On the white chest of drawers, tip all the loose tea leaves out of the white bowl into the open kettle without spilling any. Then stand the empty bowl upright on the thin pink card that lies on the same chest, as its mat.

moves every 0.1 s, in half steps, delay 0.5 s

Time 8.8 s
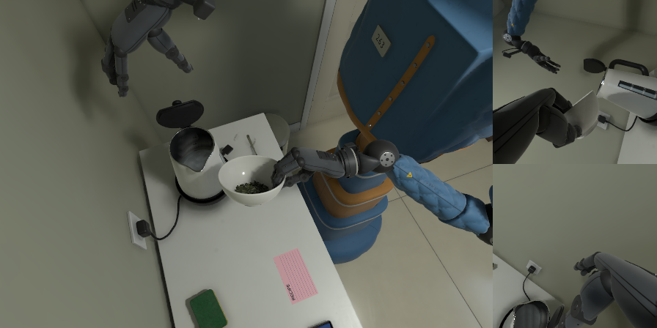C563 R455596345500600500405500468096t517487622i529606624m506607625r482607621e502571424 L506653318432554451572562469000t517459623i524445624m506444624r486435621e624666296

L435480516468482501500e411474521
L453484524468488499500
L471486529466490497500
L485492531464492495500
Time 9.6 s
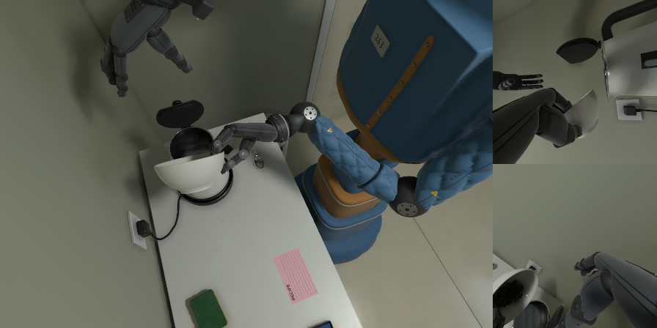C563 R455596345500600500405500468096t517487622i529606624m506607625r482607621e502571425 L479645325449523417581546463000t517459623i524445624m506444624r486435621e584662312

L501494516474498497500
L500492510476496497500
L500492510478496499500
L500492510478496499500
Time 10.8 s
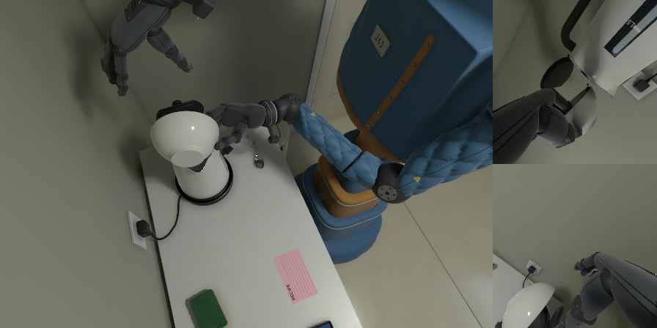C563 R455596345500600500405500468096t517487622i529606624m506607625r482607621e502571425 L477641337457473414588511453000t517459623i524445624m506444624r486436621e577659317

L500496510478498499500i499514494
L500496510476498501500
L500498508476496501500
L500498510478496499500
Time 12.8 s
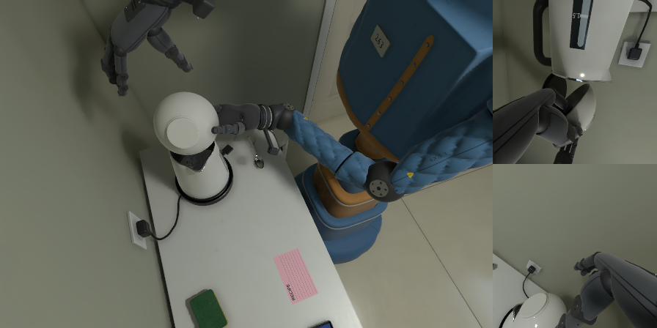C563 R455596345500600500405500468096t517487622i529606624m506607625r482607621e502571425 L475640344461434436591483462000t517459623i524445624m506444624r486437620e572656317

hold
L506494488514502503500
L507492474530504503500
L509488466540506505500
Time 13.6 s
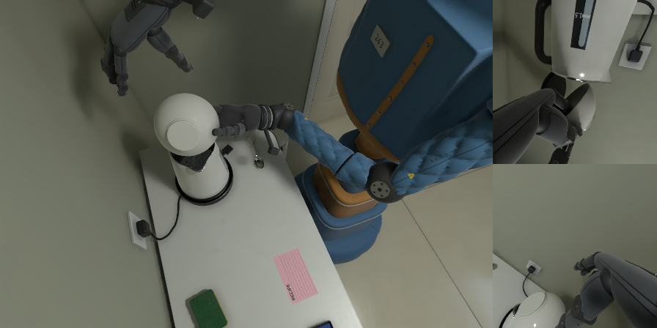C563 R455596345500600500405500468096t517487622i529606624m506607625r482607621e502571425 L476640341461441429591488460000t517459623i524445624m506444624r486437620e574657316

L555514460545482520500
L559518464543480520500
L559516466541478519500
L557514466541476519500
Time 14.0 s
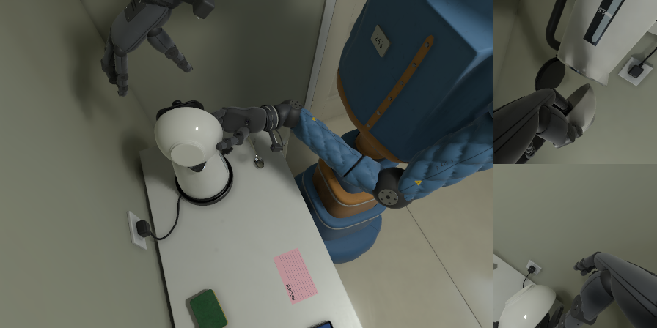C563 R455596345500600500405500468096t517487622i529606624m506607625r482607621e502571425 L480640332461468414590508457000t517459623i524445624m506444624r486436620e579660314

L553512464543476520500
L551516464541478523500
L549522462539480523500
L549532462537480527500
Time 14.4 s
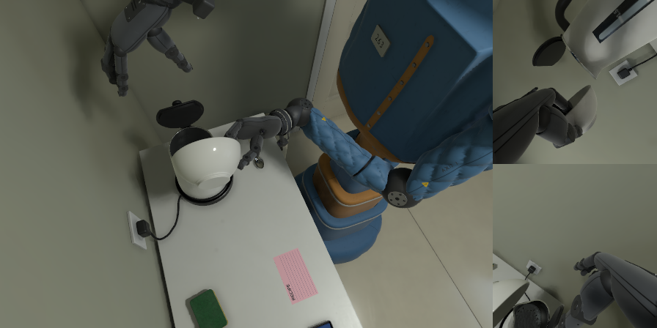C563 R455596345500600500405500468096t517487622i529606624m506607625r482607621e502571425 L494646322480498402592534480000t517459623i524445624m506444624r486436620e586663316

L547544462535480531500
L543558460533480533500e532508493
L538568459531480535500
L536572459529480537500
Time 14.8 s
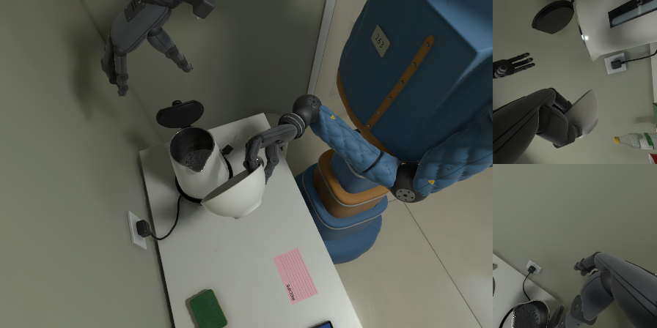C563 R455596345500600500405500468096t517487622i529606624m506607625r482607621e502571424 L505652314493528404586551509000t517459623i524445624m506444624r486436621e592666320

L538574457527480537500
L540574454527482539500t505475488i499514494r500505498
L538572455527482539500
L536566455527482537500
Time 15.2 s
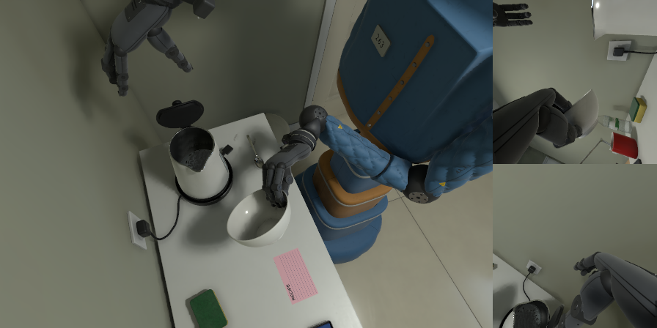C563 R455596345500600500405500468096t517487622i529606624m506607625r482607621e502571424 L513665306497548413570563533000t517459623i524445624m506444624r486436621e600668319

L533562461525484533500
L525556471517488525500
L517546481511492518500
L510526494504496510500
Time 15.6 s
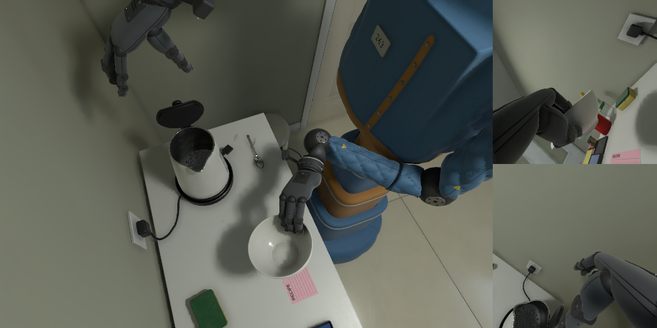C563 R455596345500600500405500468096t517487622i529606624m506607625r482607621e502571424 L522685295491567426541570559000t517459623i524445624m506445624r486437620e610670318

L504504500
hold
hold
hold
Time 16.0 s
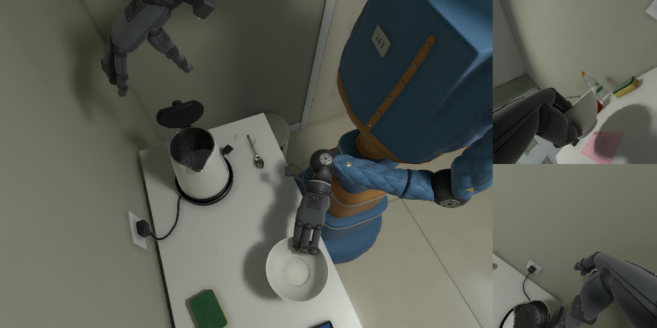C563 R455596345500600500405500468096t517487622i529606624m506607625r482607621e502571424 L526697290485574434525567570000t518459623i524445624m506445624r486438620e616670317

hold
hold
L500494504
L500494504498500500500
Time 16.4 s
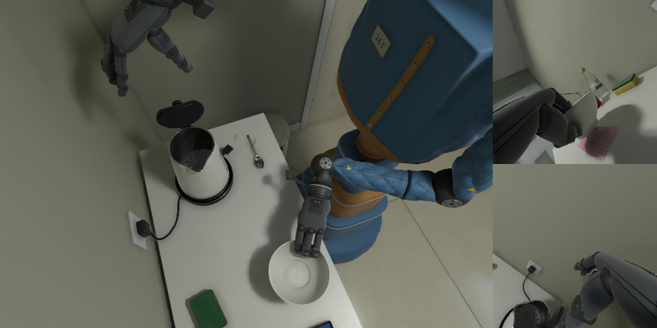C563 R455596345500600500405500468096t517487622i529606624m506607625r482607621e502571424 L526698289485574434523567570000t518459623i524445624m506445624r486438620e616670317

hold
hold
L500508506492500494500
L500522512486500491500
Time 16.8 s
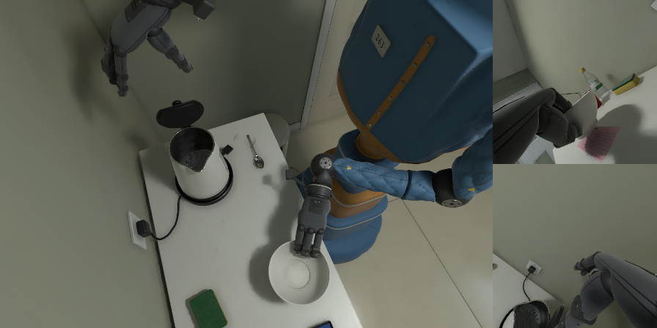C563 R455596345500600500405500468096t517487622i529606624m506607625r482607621e502571424 L526698290485574434523567570000t518459623i524445624m506445624r486438620e616670317

L500524512486500493500
L500520510490500494500
L502516506
L502512502
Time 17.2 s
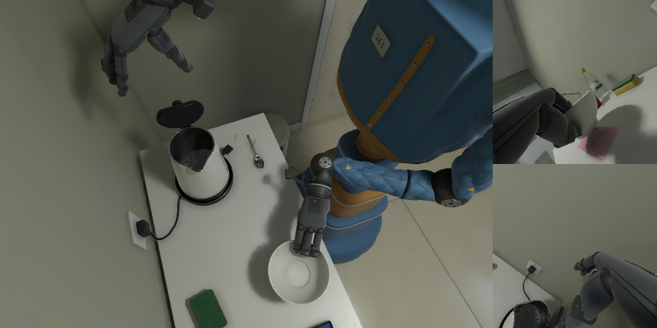C563 R455596345500600500405500468096t517487622i529606624m506607625r482607621e502571424 L526699290487572432525569568000t518459623i524445624m506445624r486438620e615670318

L502506500
hold
hold
hold
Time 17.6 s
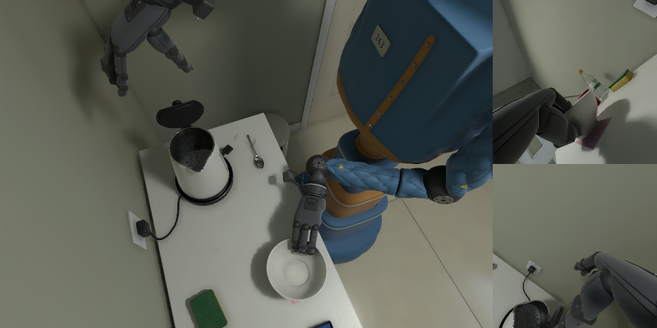C563 R455596345500600500405500468096t517487622i529606624m506607625r482607621e502571424 L526704291490568428528572564000t518459623i524445624m506445624r486438620e612670320

L502498502500500500500t502487495i499508497m500503498r500501500
Lt499500500i500501500m500501500r500501500
L502498502t500501500i500499500m500499500r500499500
Lt500501500i500498500m500498500r500498500
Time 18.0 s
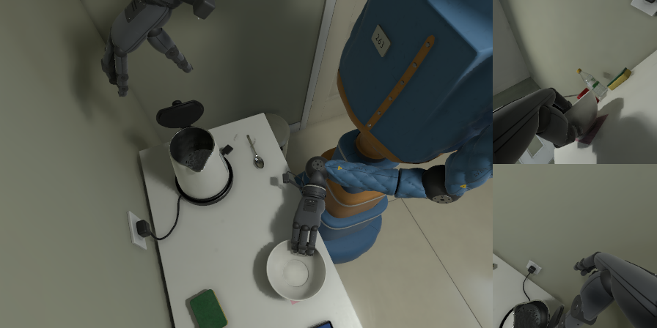C563 R455596345500600500405500468096t517487622i529606624m506607625r482607621e502571424 L526705291490569428528571564000t518459623i524445624m506445624r486438620e612670320

Lt500501500i500498500m500497500r500497500
L502492502t500502500i500498500m500497500r500496500
L504480504t500510500i501492500m500492500r499491500e500500492
L504468508t499517499i501485499m500487500r499488501
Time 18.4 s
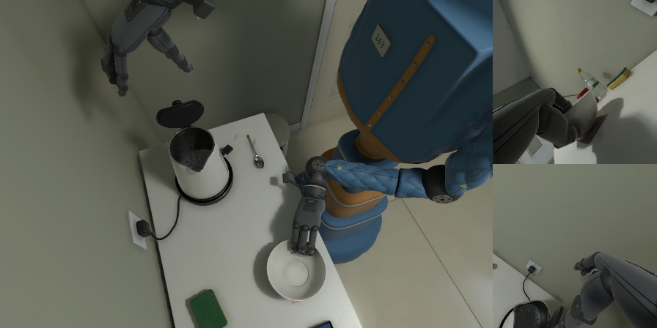C563 R455596345500600500405500468096t517487622i529606624m506607625r482607621e502571424 L526705291490569428528571564002t517462623i524443625m506444624r486438620e612670320

R504496502 L505452514t499522499i502483500m500484501r499487501
L505438520t499513500i501490500m500489500r499489501
L507426528t500504500m500494500r500495500
L509418536t500499501r500499500
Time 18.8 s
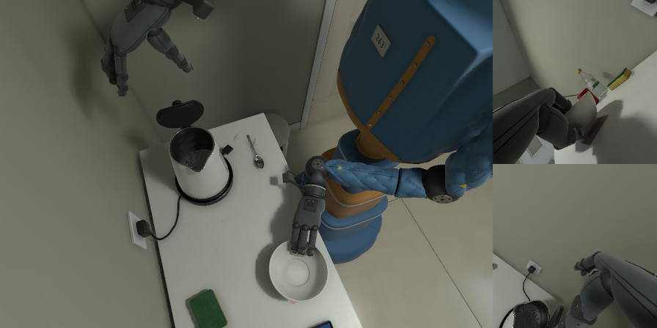C563 R455596345500600500405500468096t517487622i529606624m506607625r482607621e502571424 L526703292490569428528571564014t518468623i525437625m506438624r485430620e612670319

L512418542r500503500
L512424546r500504500
L512434542r500505500e489500516
L509446534
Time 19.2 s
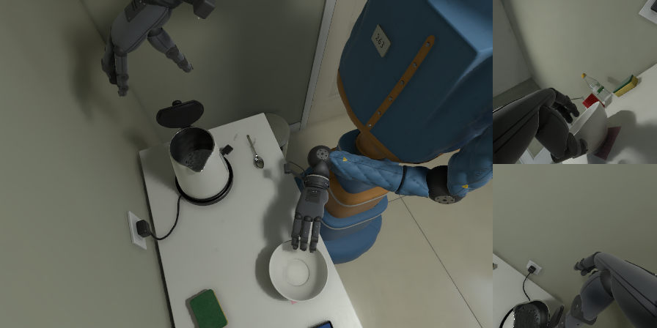C563 R455596345500600500405500468096t517487622i529606624m506607625r482607621e502571424 L527691296490569428528571564043t517484623i526424624m506425624r484418621e614670320

L505468518
hold
hold
hold
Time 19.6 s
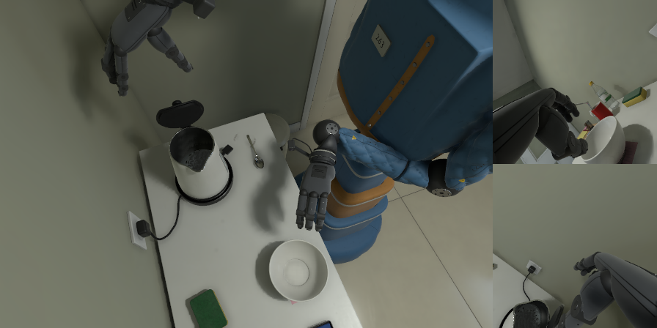C563 R455596345500600500405500468096t517487622i529606624m506607625r482607621e502571424 L529673306490569428528571564042t517483624i526424624m506424624r485423621e613670325

hold
hold
L502500500
hold
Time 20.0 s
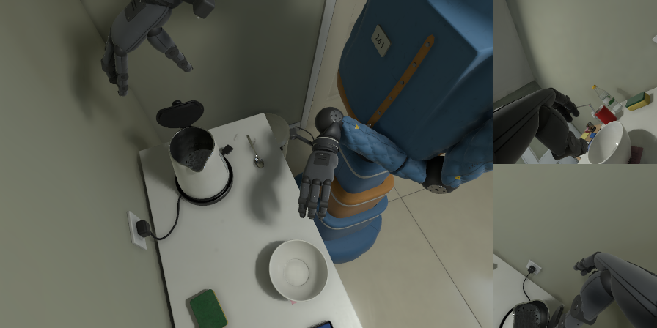C563 R455596345500600500405500468096t517487622i529606624m506607625r482607621e502571424 L529671307490569428528571564042t517483624i526424624m506424624r485424621e612670326

hold
hold
hold
hold
